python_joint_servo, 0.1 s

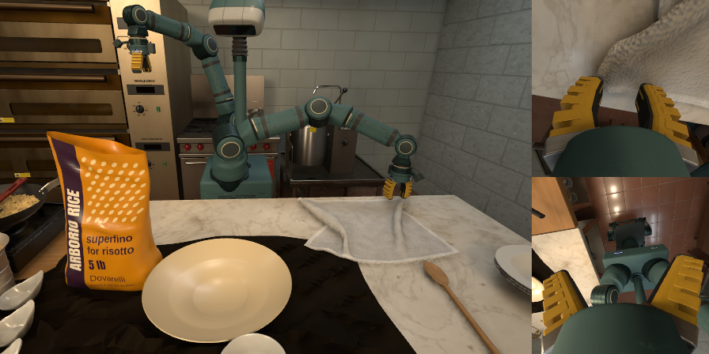R joints -44 19 6 77 -15 99 49, 390 48 448, 0 0 -100, 0 -100 0, 87. L joints 12 -70 -119 55 -39 69 -55, -579 324 28, 0 0 -100, 100 9 0, 41. Torso joints 128. Camera 5 1302 490, -8 -93 -36, -100 8 2
right.servo_j([-0.760, 0.333, 0.105, 1.340, -0.262, 1.736, 0.855])
right.gripper.move(0.087)
left.servo_j([0.203, -1.225, -2.072, 0.958, -0.687, 1.208, -0.952])
left.gripper.move(0.041)
torso.move(0.128)

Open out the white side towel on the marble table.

left.servo_j([0.200, -1.218, -2.063, 0.912, -0.680, 1.251, -0.974])
left.gripper.move(0.040)
